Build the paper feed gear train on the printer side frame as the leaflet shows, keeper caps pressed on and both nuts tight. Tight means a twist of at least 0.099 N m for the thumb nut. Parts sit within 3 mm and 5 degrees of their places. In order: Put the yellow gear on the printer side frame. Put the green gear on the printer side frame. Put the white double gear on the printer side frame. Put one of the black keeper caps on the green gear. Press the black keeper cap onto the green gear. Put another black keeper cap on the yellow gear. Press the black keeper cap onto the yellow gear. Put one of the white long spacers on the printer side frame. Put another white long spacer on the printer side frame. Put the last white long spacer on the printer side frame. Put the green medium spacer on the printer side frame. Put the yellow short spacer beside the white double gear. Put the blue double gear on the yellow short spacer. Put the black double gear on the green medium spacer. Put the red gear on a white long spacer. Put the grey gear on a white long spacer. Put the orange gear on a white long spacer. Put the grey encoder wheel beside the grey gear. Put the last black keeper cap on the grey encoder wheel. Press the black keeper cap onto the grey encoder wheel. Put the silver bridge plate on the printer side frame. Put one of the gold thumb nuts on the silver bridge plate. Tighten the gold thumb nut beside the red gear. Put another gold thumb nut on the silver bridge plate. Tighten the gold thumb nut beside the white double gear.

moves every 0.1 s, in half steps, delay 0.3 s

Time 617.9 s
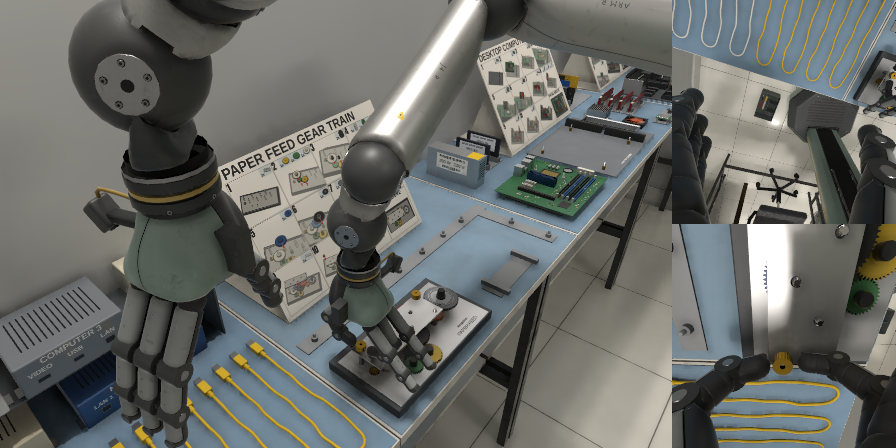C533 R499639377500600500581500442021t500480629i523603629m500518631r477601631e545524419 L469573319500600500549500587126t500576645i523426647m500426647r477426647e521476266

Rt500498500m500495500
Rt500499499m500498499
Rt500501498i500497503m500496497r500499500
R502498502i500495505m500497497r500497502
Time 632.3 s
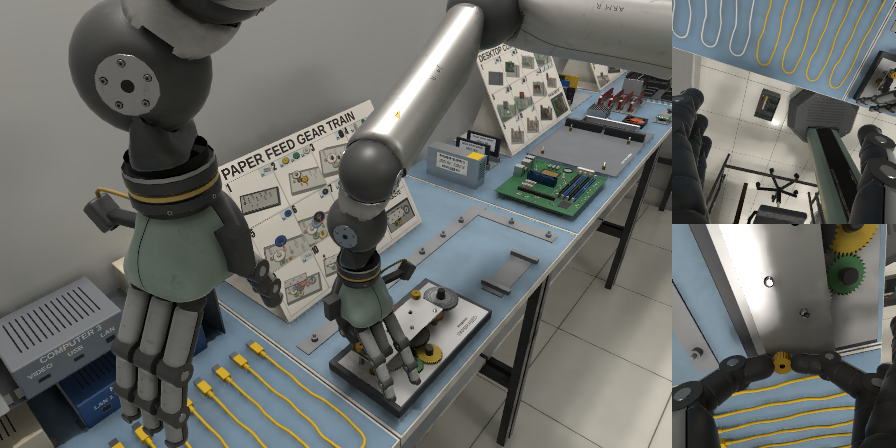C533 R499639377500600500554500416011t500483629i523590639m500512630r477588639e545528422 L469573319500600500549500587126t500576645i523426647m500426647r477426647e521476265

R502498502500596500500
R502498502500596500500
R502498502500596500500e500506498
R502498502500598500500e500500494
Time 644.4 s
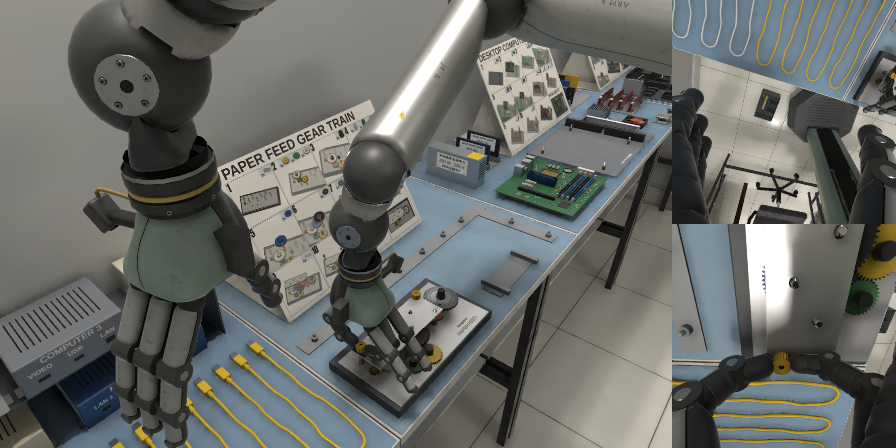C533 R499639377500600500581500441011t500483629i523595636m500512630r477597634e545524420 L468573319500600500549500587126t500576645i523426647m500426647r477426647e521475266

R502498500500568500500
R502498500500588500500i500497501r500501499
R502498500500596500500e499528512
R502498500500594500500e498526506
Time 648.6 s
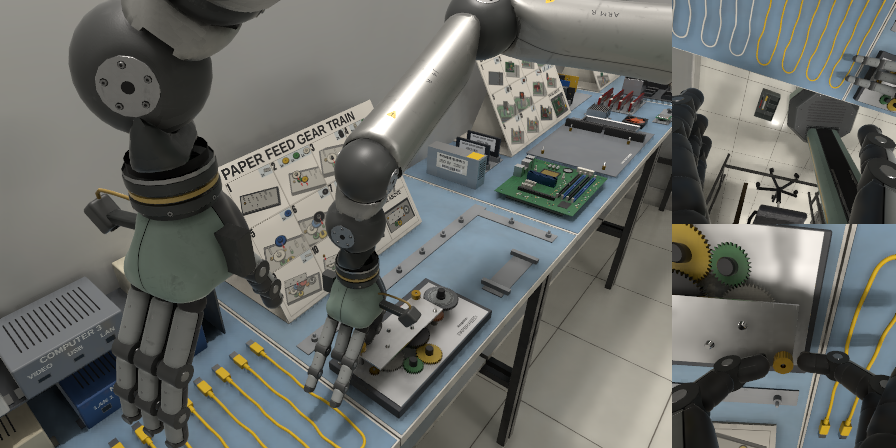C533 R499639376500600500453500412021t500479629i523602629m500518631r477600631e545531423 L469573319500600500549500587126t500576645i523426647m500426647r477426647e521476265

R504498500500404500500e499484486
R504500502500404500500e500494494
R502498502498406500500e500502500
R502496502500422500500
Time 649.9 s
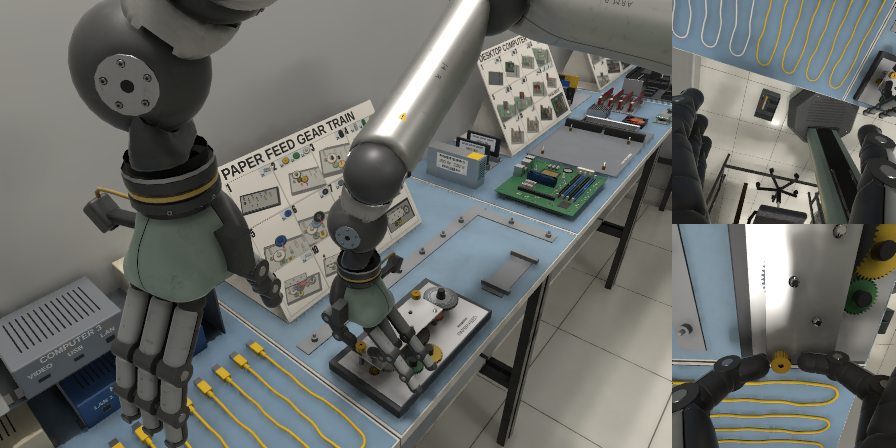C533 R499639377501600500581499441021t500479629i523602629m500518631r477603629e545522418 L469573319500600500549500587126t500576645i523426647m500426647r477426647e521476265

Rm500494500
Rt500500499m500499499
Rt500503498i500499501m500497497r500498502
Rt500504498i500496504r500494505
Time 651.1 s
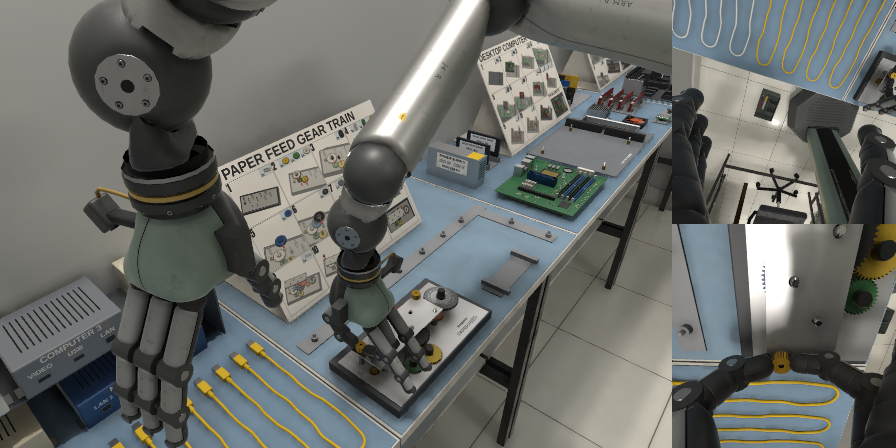C533 R499639377500600500581500441011t500483629i523594636m500512631r477593637e545522418 L469573319500600500549500587126t500576645i523426647m500426647r477426647e521476265

R502500500500592500500
R502500500500596500500i500497502r500496503
R502500502500596500500
R502498502500596500500e501528512
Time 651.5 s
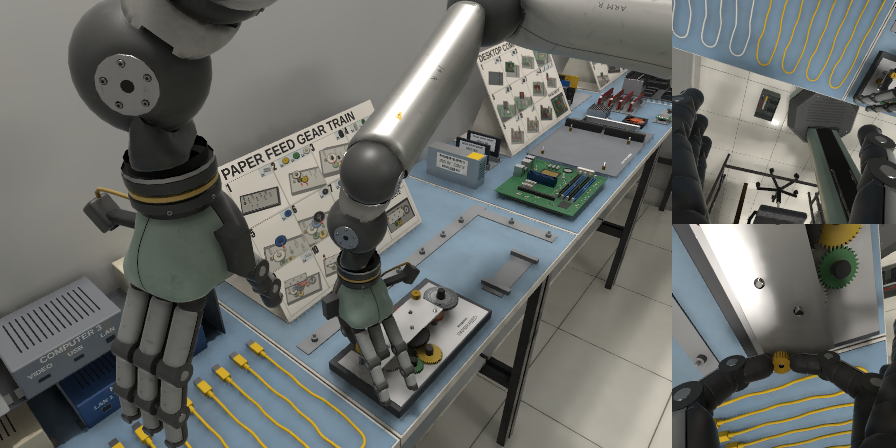C533 R499639376500600500537500407011t500483629i523593637m500512631r477590639e545528422 L469573319500600500549500587126t500576645i523426647m500426647r477426647e521476265

R502498502500598500500r500500499e501526510
R502498502500598500500e500528508
R502498502500596500500e500530506
R502500502500598500500i500499500r500499500e500514504
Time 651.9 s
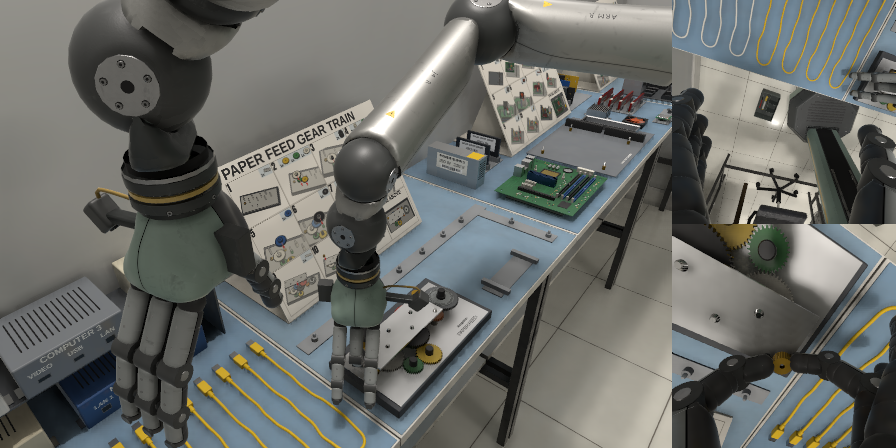C533 R499639376500600500466500406011t500483629i523590639m500512631r477587641e545535425 L469573319500600500549500587126t500576645i523426647m500426647r477426647e521476265

R502498502500596500500e498506498
R502498502502596500500e498500496 Le494498504
R502500502500586500500i500498501e500500498
R504500502500568500500e500508502
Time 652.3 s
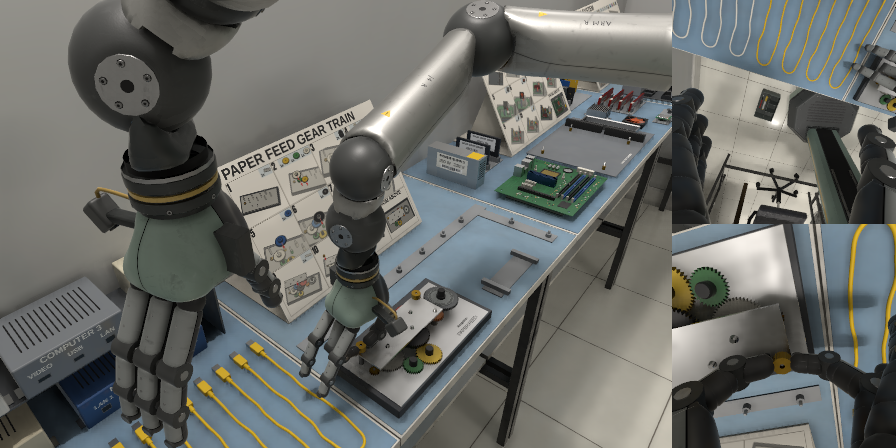C533 R499639377500600499412500453011t500483629i523588640m500512631r477587640e545538426 L469573319500600500549500587126t500576645i523426647m500426647r477426647e521475265

R502496502500542500500
R502498502500518500500
hold
hold
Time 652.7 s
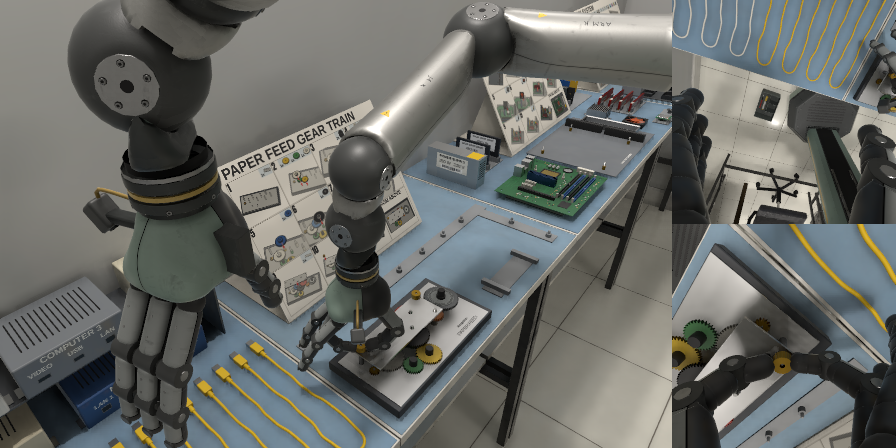C533 R499639377500600500400500501011t500483629i523587640m500512631r477586640e545539426 L468572319500600500549500587126t500576645i523426647m500426647r477426647e521475265

Rt500502499m500497498
Rt500501500m500499500
Rt500499500m500501500
hold
Rt500499500m500501500
Rt500498500m500501500
Rt500496500m500503500
Rt500495500m500504500
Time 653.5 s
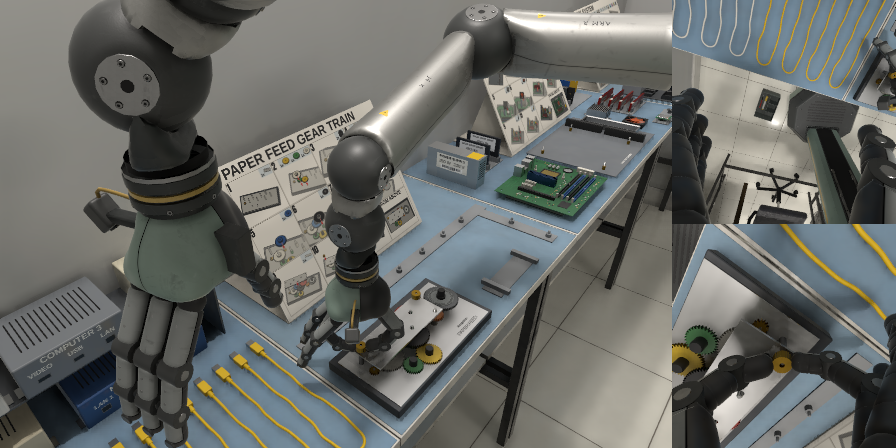C533 R499639377500600500400500503014t500482629i523587641m500513631r477586640e546539426 L469573319500600500549500587126t500576645i523426647m500426647r477426647e521475265

Rt500497500i500505497m500504500r500505497
Rt500500499i500510493r500510494
Rt500501500i500511492r500512492
Ri500510493r500511493
R504500500500498500500t500501500i500507495r500507495
R504500500500480500500i500505496r500505496
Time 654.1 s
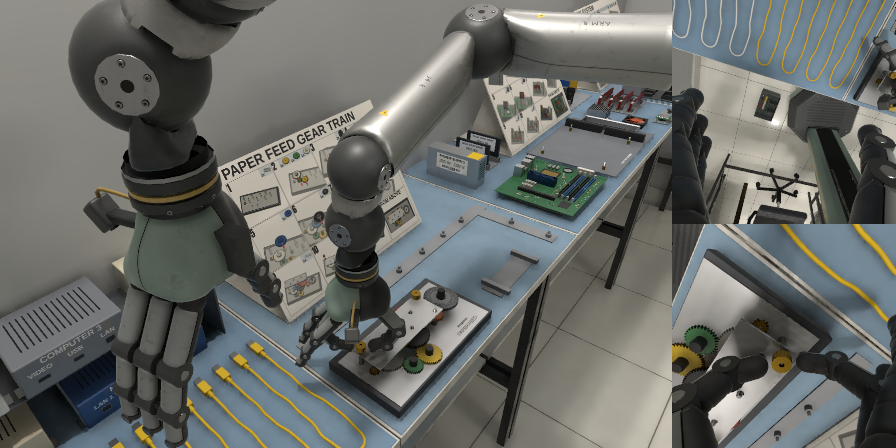C533 R499639377500600500400500503022t500478629i523590638m500518631r477590638e546539426 L469573319500600500549500587126t500576645i523426647m500426647r477426647e521476265

R502498500500458500500
R502498500500434502500
R502498500500414502500i500501499e497474488
R504498500500404500500r500502498e497468484
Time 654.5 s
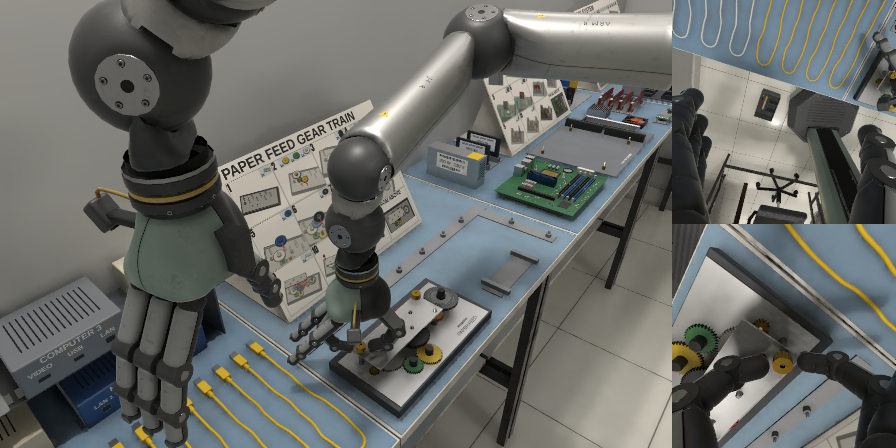C533 R499639377501600500400501493021t500479629i523601630m500518631r477602630e545538426 L469573319500600500549500587126t500576645i523426647m500426647r477426647e521476265

R504498500500404500500e499470484
R504498500498404500500e499474486
R504496500498402500500r500503497e499472484
R504498502500402500500e499472482
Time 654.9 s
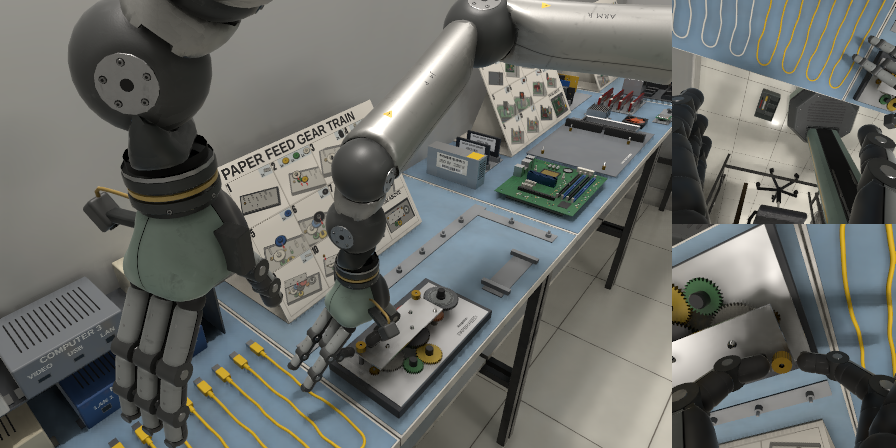C533 R499639377500600500419500441021t500479629i523602629m500518631r477601631e545533424 L469573319500600500549500587126t500576645i523426647m500426647r477426647e520475265

R504500502500402500500e499474480
R504496500500404500500e499476482
R504498500500402502500e500488492
R504500502500404502500e500502500
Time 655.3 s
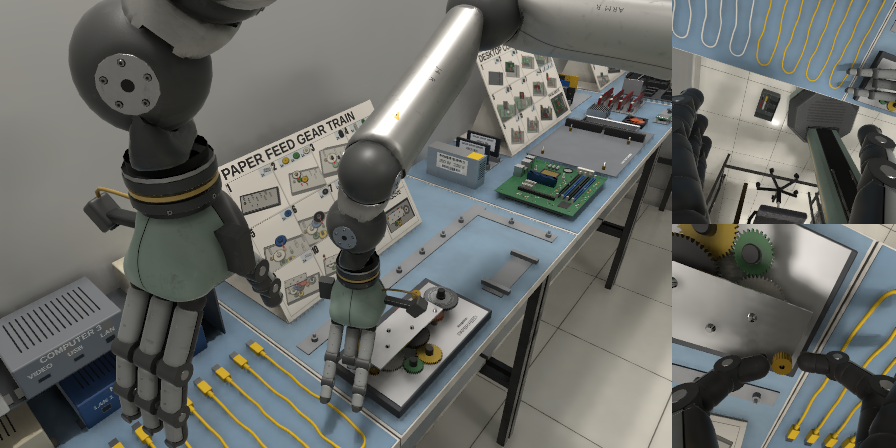C533 R499639377500600500487500401021t500479629i523602629m500518631r477601631e545526420 L469573319500600500549500587126t500576645i523426647m500426647r477426647e521476265

R502498504500408500500e500504500
R502498502500422500500e500508502
R502498500500444500500e500506502
R504498500500470500500
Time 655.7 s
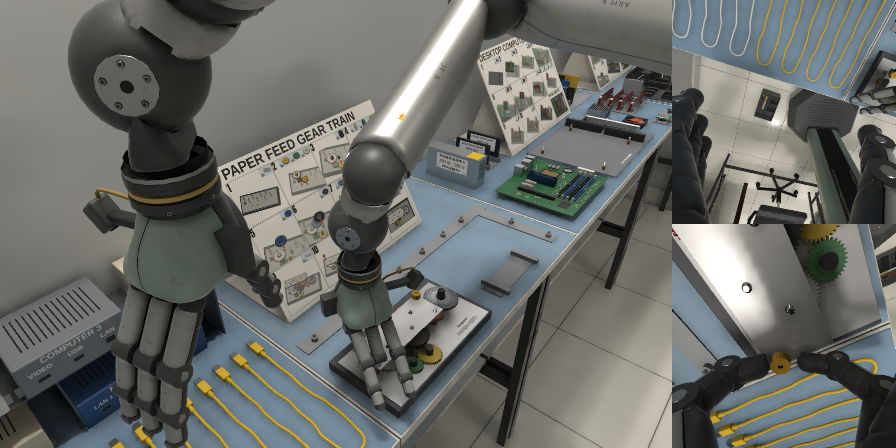C533 R499639376500600500549500413021t500479629i523602629m500518631r477601631e545524419 L469573319500600500549500587126t500576645i523426647m500426647r477426647e520475265

hold
hold
hold
Rt500504500m500496499r500502498
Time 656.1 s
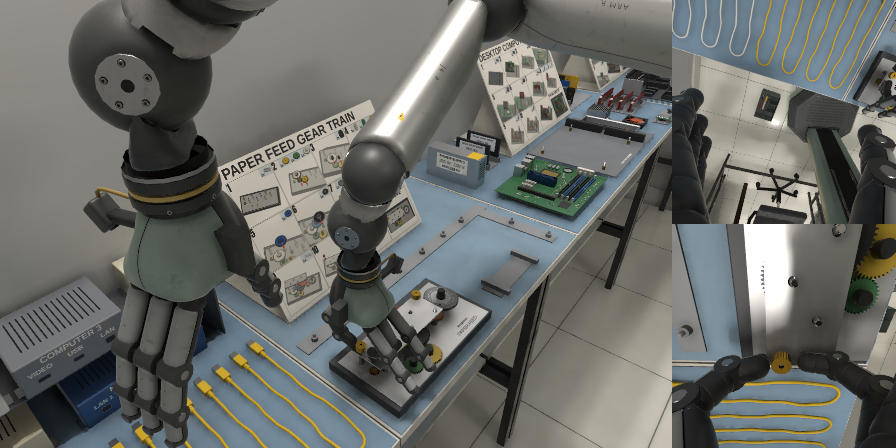C533 R499639377500600500581500441021t500479629i523602629m500518631r477601631e545524419 L469573319500600500549500587126t500576645i523426647m500426647r477426647e521476266

Rt500505500m500494499
hold
Rt500499500m500495500
Rm500495500
Rt500500499m500499499
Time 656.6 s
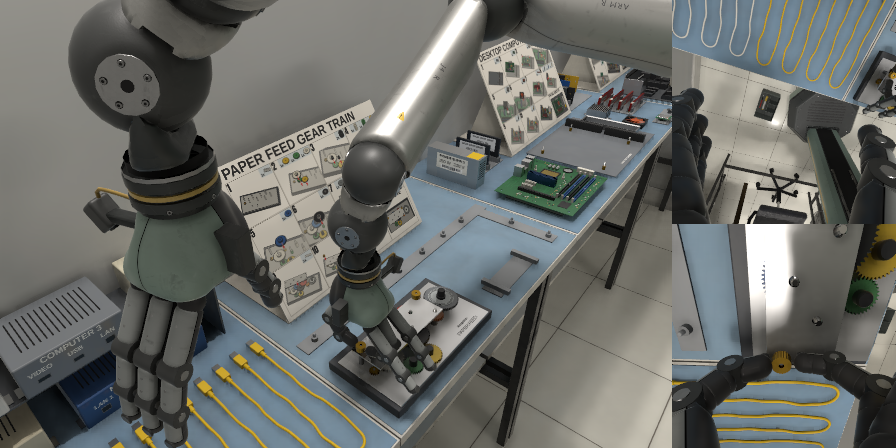C533 R499639377500600500581500441015t500482629i523602629m500514630r477600632e545524419 L469573319500600500549500587126t500576645i523426647m500426647r477426647e521476266

Rt500503498i500495504m500498498r500499500
Ri500494505r500497502
Rt500504499i500494505m500497499r500497503
Ri500494505r500498501
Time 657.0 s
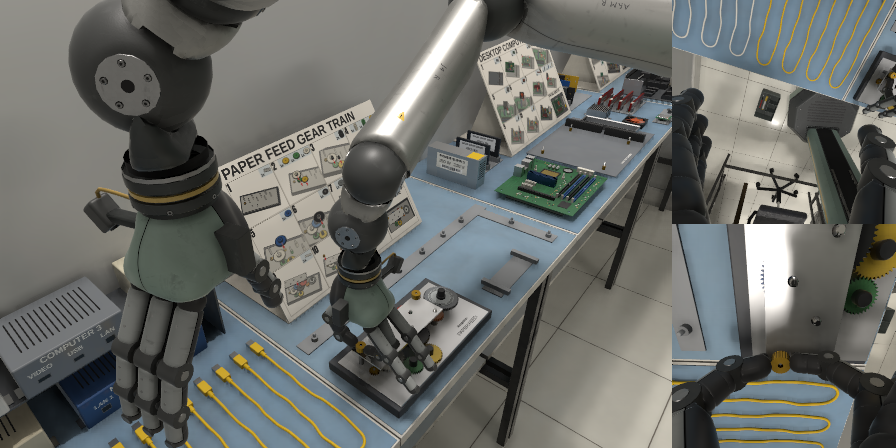C533 R499639376500600500581500441013t500481629i523602630m500512630r477599632e545524419 L469573319500600500549500587126t500576645i523426647m500426647r477426647e521476266

Ri500494505m500496499
Ri500493505r500499500
R502498500500510500500m500496498r500495503
R502498500500530500500i500498501r500493504
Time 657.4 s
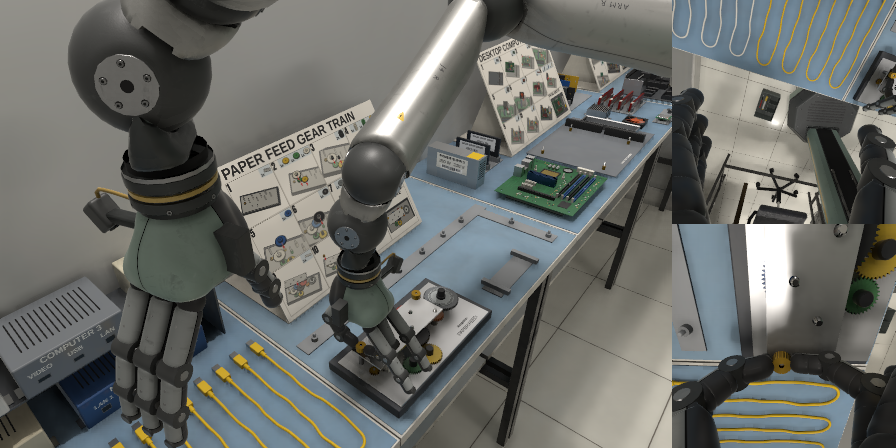C533 R499639377500600500581500441011t500483629i523594636m500512630r477594636e545524419 L469573319500600500549500587126t500576645i523426647m500426647r477426647e521476266

R502498500500554500500i500498501
R502498500500578500500i500498501
R502500500500592500500
R502500500500596500500e499530512
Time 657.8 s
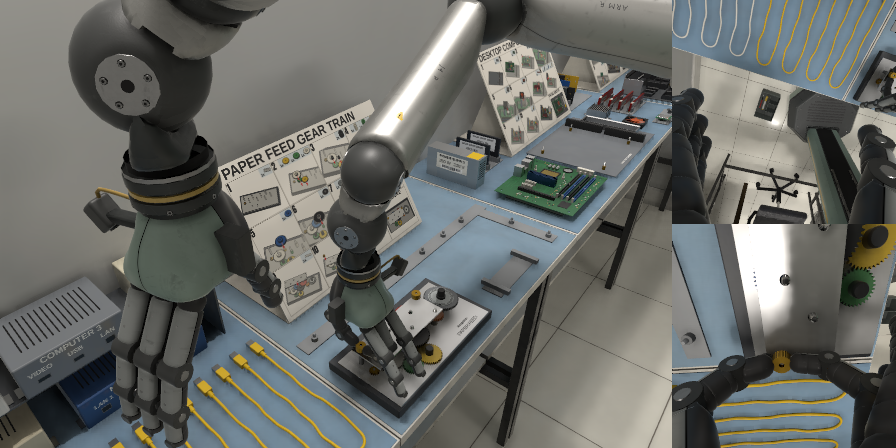C533 R499639376500600500571500430011t500483629i523590639m500512630r477589639e545525420 L469573319500600500549500587126t500576645i523426647m500426647r477426647e521476266

R502498500500598500500e498526508
R502498500500598500500e501528510
R502500502500596500500e500532508
R502498502500598500500e501532510
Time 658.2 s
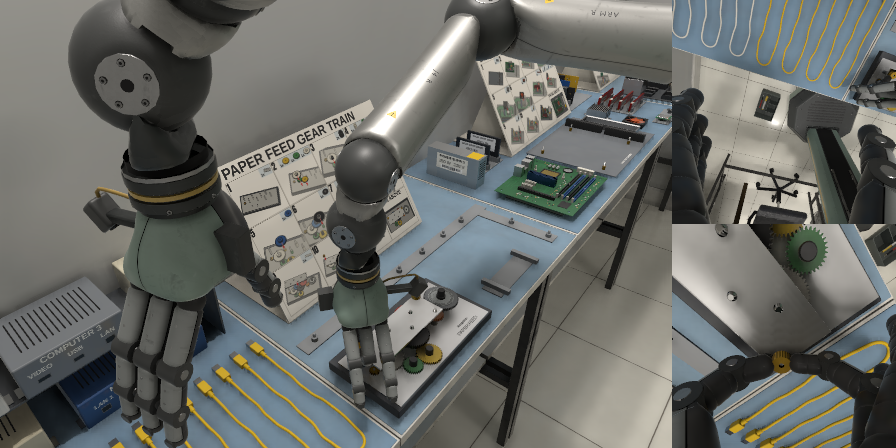C533 R499639376500600500510500401011t500483629i523588640m500512630r477587640e545532423 L469573319500600500549500587126t500576645i523426647m500426647r477426647e521476265

R502498502500596500500e500514500
R502500502500596500500e500508496
R502500502502596500500e498500496
R502498502500598500500e500504498
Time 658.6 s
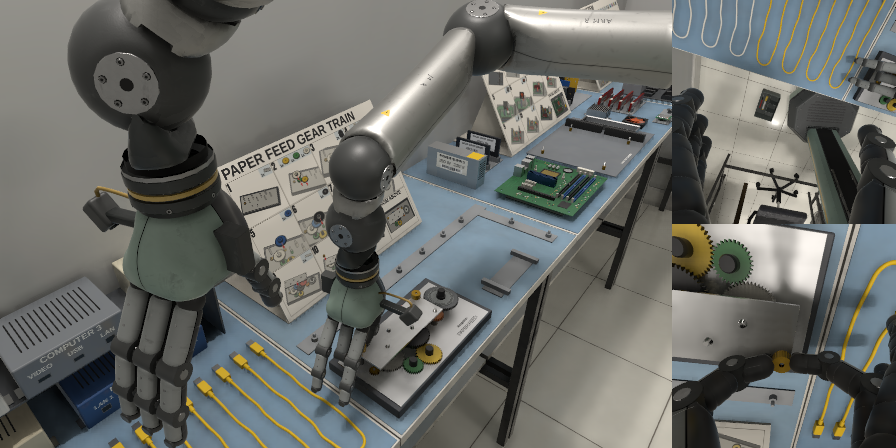C533 R499639376500600499435500424011t500483629i523588640m500512630r477587640e545538426 L469573319500600500549500587126t500576645i523426647m500426647r477426647e521475265

R502500502500586500500e500512502 Le494498504
R504498502500566500500
R504498502500542500500
R504500502500520500500
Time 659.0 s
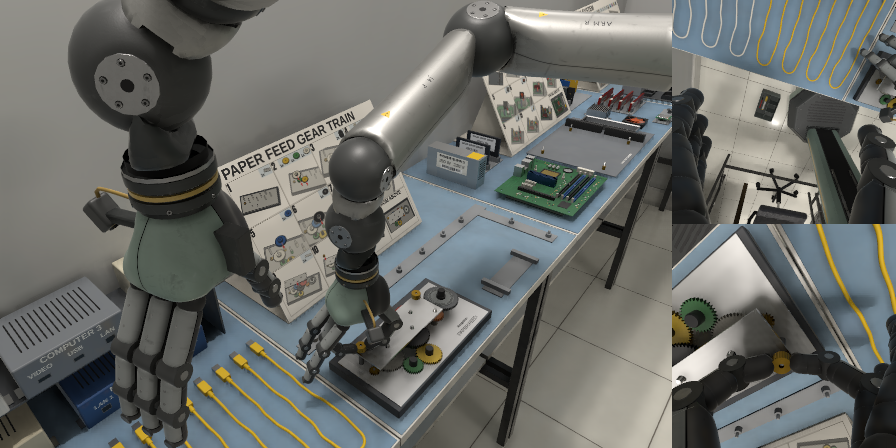C533 R499639377500600500403500478011t500483629i523588640m500512630r477587640e545538426 L469573319500600500549500587126t500576645i523426647m500426647r477426647e521476265

hold
R502498500
hold
hold
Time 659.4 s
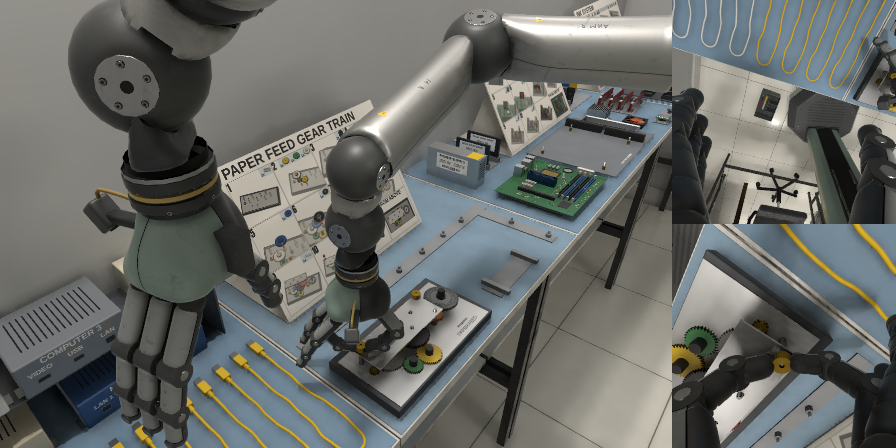C533 R499639377500600500400500504011t500483629i523588640m500512630r477587640e546541427 L468573319500600500549500587126t500576645i523426647m500426647r477426647e521476266

Rt500501500m500498499
Rt500499500m500499500
Rm500501500
hold
Rt500499500m500502500
Rt500498500
Rt500496500m500504500
hold
Rt500498500i500505497m500504500r500506497
Rt500501500i500510493r500509494
R504498502500488500500t500501500i500512492r500510493
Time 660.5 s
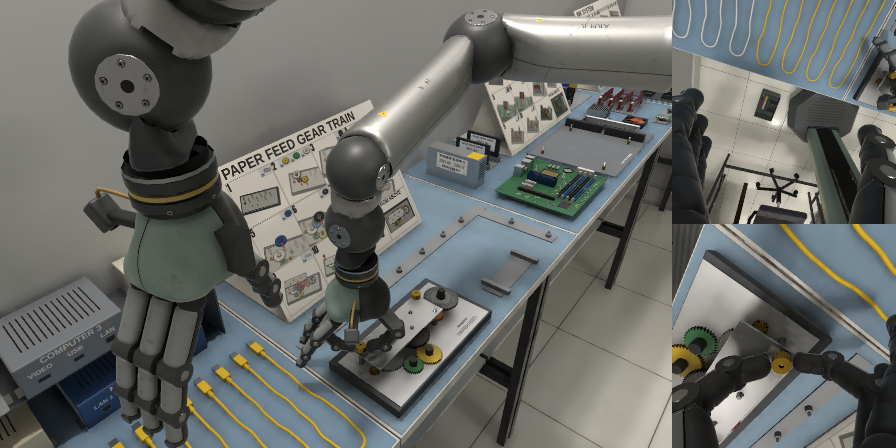C533 R499639377500600500400500503019t500479629i523588640m500516630r477587640e546541427 L469573319500600500549500587126t500576645i523426647m500426647r477426647e521476266

R504498500500470500500i500510493r500509493
R502498500500446502500i500506495r500507495
R502498500500422502500i500503497r500505496e497476490
R504498500500406500500i500502498e497470486
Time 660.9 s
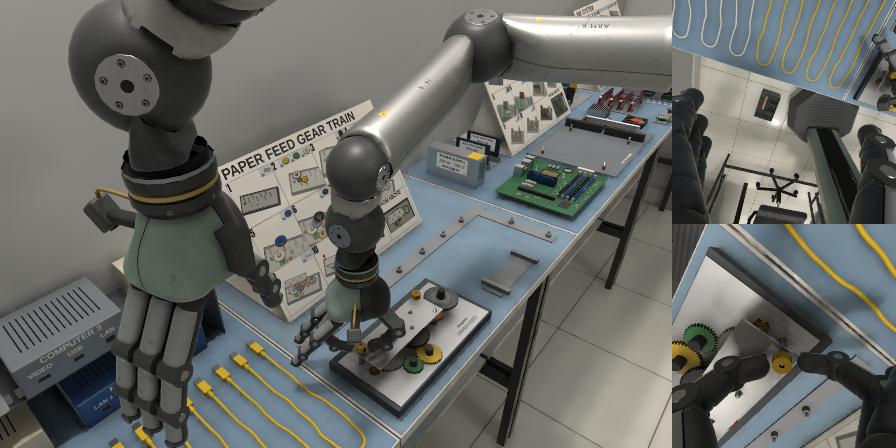C533 R499639377501600500400501497021t500480629i523598633m500518631r477596634e546541427 L469573319500600500549500587126t500576645i523426647m500426647r477426647e521476266

R504498498500402500500i500504496e497470486
R504498500500404500500i500504496r500502498e497474486
R504496500500404500500r500503498e499472486
R506500500498402500500i500504496e499472484
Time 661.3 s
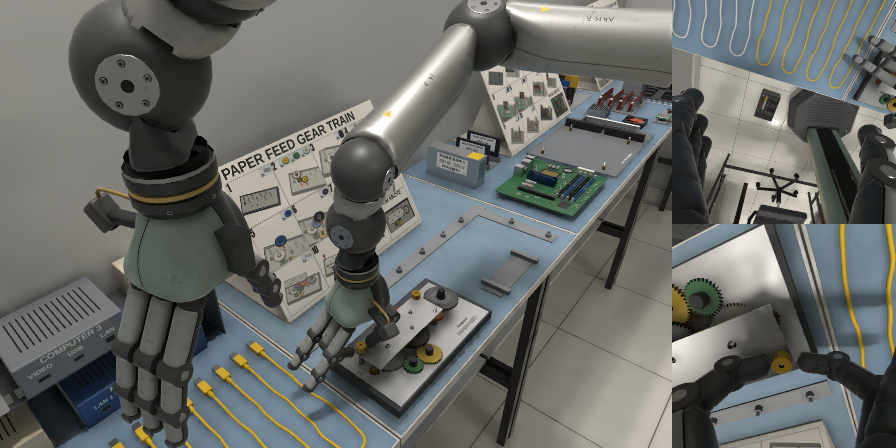C533 R499639376500600500419500442021t500480629i523599632m500518631r477600632e545536425 L469573319500600500549500587126t500576645i523426647m500426647r477426647e521476266

R504498500498402500500i500504496r500504497
R502496502500402500500r500502498
R504500502500404500500
R504498500500404502500e499486488
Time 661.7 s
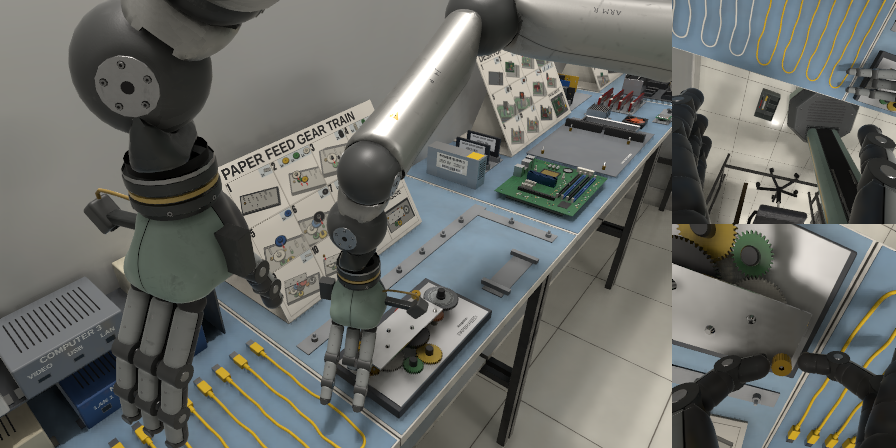C533 R499639376500600499487499401021t500480629i523600632m500518631r477602630e545528421 L468573319500600500549500587126t500576645i523426647m500426647r477426647e521475266

R504498502500404502500r500502498e500496496
R504498502500416500500r500503497e500504500
R502498502500432500500
R502498502500456500500
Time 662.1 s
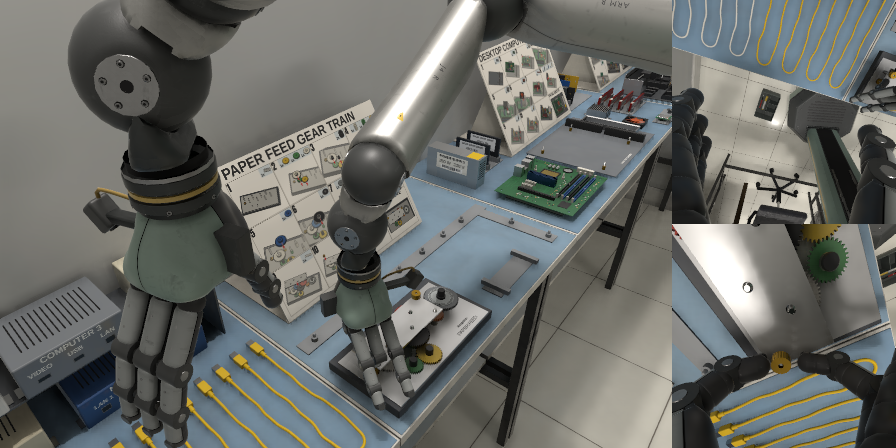C533 R499639376500600500556500417021t500480629i523600632m500518631r477600631e545524419 L469573319500600500549500587126t500576645i523426647m500426647r477426647e521475266

hold
hold
hold
Rt500502500i500503497m500498500r500502498
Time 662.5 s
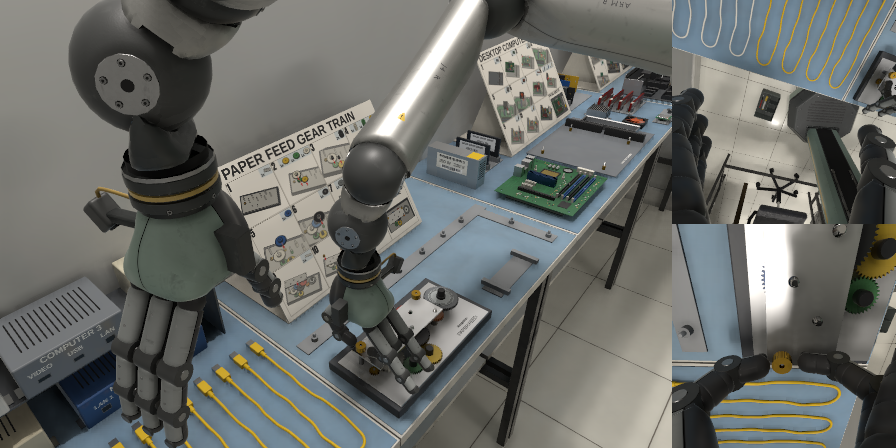C533 R499639377500600500581500441021t500480629i523600632m500518631r477600631e545523418 L469573319500600500549500587126t500576645i523426647m500426647r477426647e521476266

R502498500t500505500m500495500
hold
Rt500504500m500495500r500503497
Rt500499500m500495500
Rm500495500
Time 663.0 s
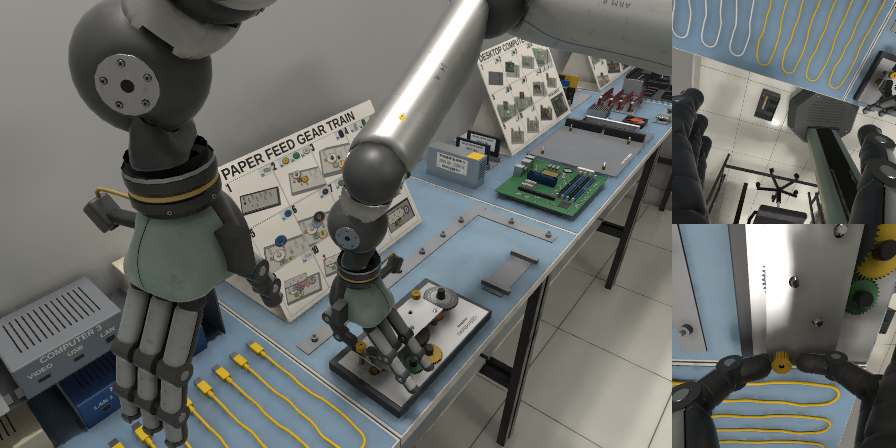C533 R499639377500600500581500441016t500482629i523599632m500516631r477600632e545523418 L469573319500600500549500587126t500576645i523426647m500426647r477426647e521476266

Rt500501499i500503497m500498499r500503497
Rt500503498i500501500m500497497r500500499
Ri500498501r500498502
Rt500505498i500497502m500496498r500497502
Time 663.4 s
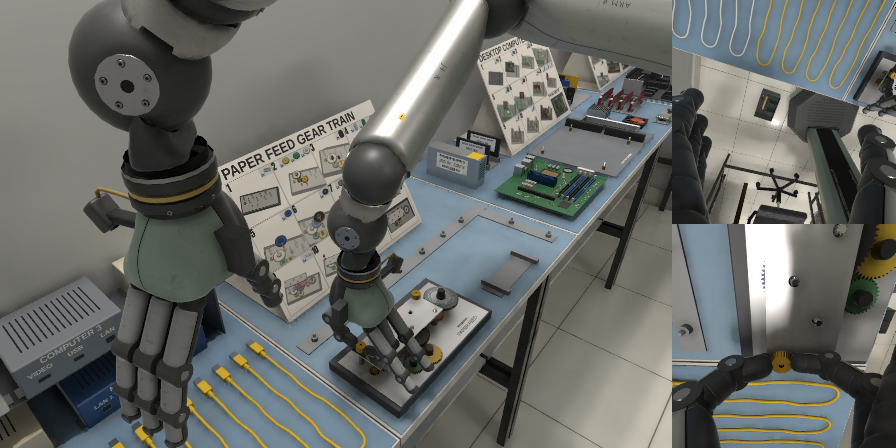C533 R499639376500600500581500441012t500482629i523599633m500512631r477599632e545523418 L469573319500600500549500587126t500576645i523426647m500426647r477426647e521476266

Rt500504499i500495504r500498501
Ri500493505r500498501
R504498500500502500500t500503499r500495503
R504498500500520500500r500494504
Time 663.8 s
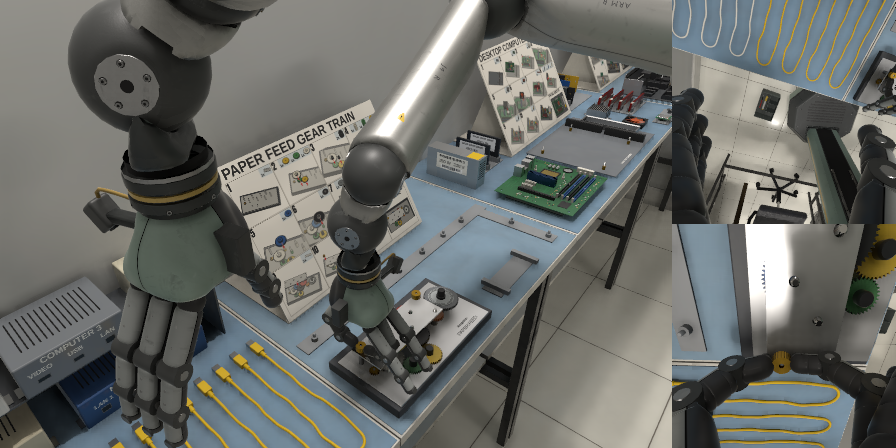C533 R499639377500600500581500441011t500483629i523596634m500512630r477595635e545523418 L468573319500600500549500587126t500576645i523426647m500426647r477426647e521476266

R502500500500542500500i500497502r500493504
R502500500500566500500i500496502
R502498500500586502500
R502498502500594500500e499528514
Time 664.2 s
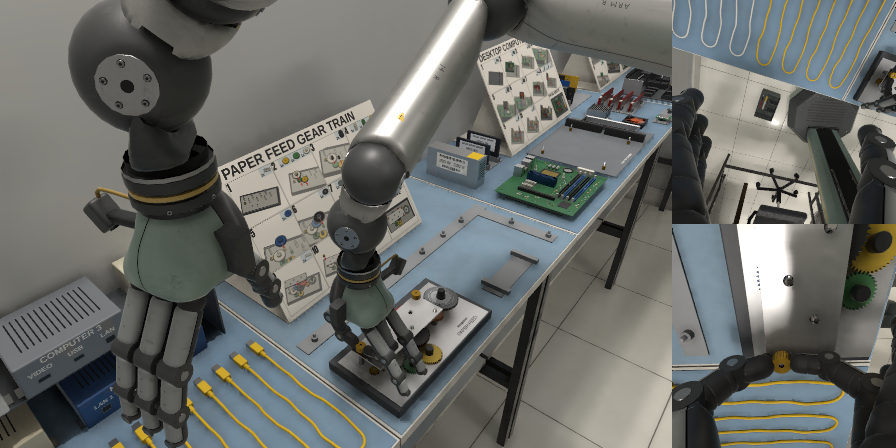C533 R499639377501600500571500430011t500483629i523590639m500512630r477589639e545525419 L469573319500600500549500587126t500576645i523426647m500426647r477426647e521476266

R502498500500596500500e499528510
R502498500500596500500e501530512
R502498502500598500500e501532512
R502498502500598500500e501532510
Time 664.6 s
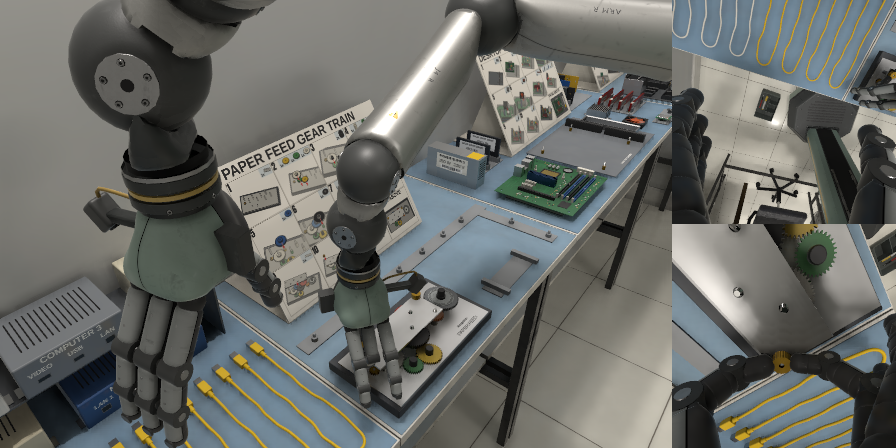C533 R499639376501600500520500402011t500483629i523586641m500512631r477586640e545530422 L469573319500600500549500587126t500576645i523426647m500426647r477426647e521475265

R502498502500598500500e500530508
R502500502500598500500e500518502
R502500502500596500500e498508498
R502498502502598500500e498502496 Le492498504
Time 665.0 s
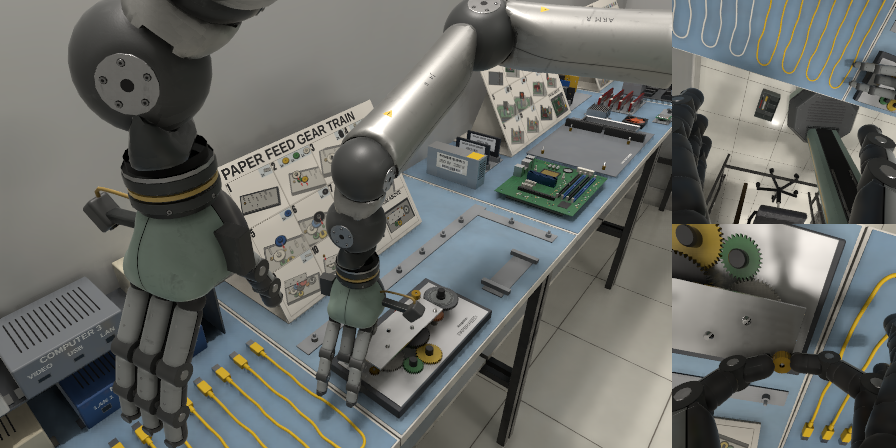C533 R499639376500600499449500414011t500483629i523586641m500512631r477586640e545536425 L469573319500600500549500587126t500576645i523426647m500426647r477426647e521476266

R502498502500594500500e500502496
R502500500500576500500e500508500 Le498506504
R502496502500556500500
R502498502500528500500
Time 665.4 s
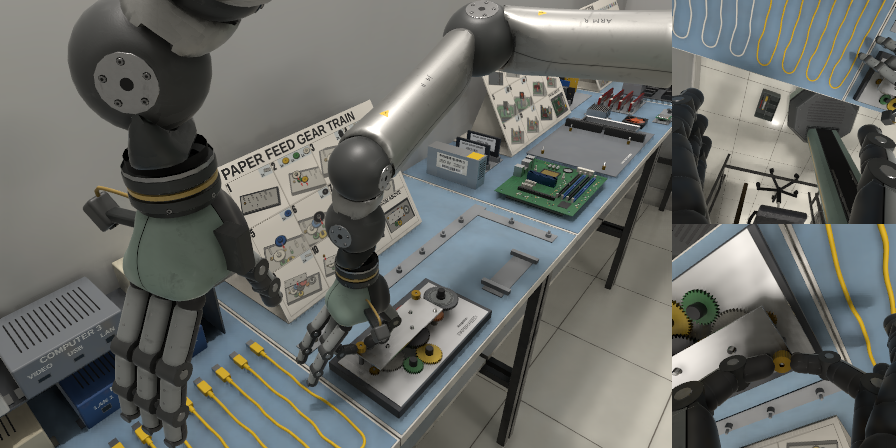C533 R499639377500600500405500469011t500484629i523586641m500512630r477586640e545538426 L469573319500600500549500587126t500576645i523426647m500426647r477426647e520475265

R502500500
R502498500500502500500
hold
hold
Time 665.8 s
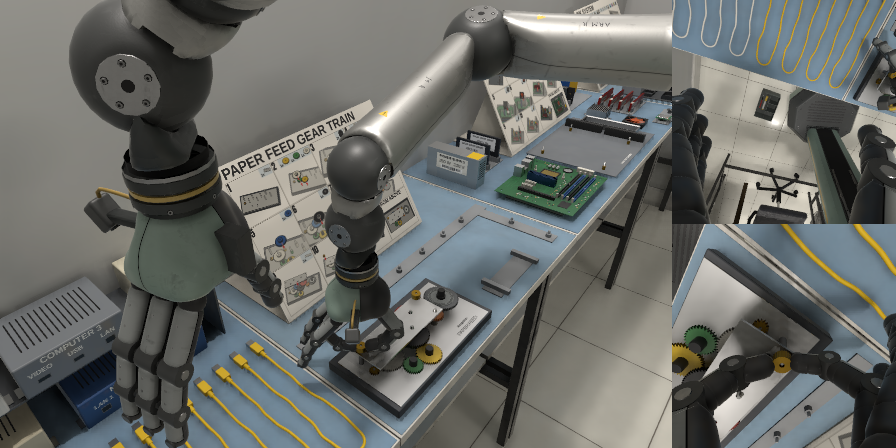C533 R499639377501600500400501503011t500483629i523586641m500512631r477586640e546540426 L469573319500600500549500587126t500576645i523426647m500426647r477426647e521476266

Rt500502499m500497498
Rt500501500m500499500
Rt500499500m500501500
hold
Rt500499500m500501500
Rt500499500m500501500
Rt500496500m500503500
Rt500495500m500504500
hold
Rt500499500i500507496m500503500r500507496
Rt500501500i500511493r500510494
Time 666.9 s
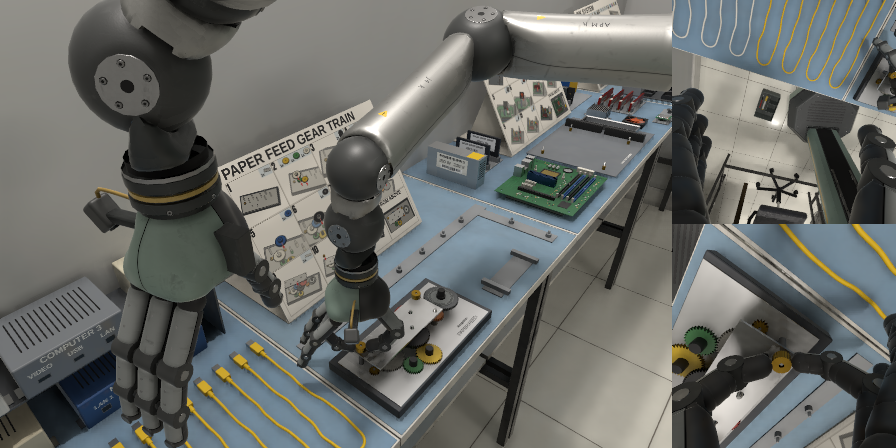C533 R499639377501600500400501504015t500481629i523586641m500514631r477586640e545540426 L469573319500600500549500587126t500576645i523426647m500426647r477426647e521476265

Rt500502500i500511492r500511493
R502498500500496502500i500510493r500510493
R502498500500480502500i500507494
R504500502500458500500r500504496
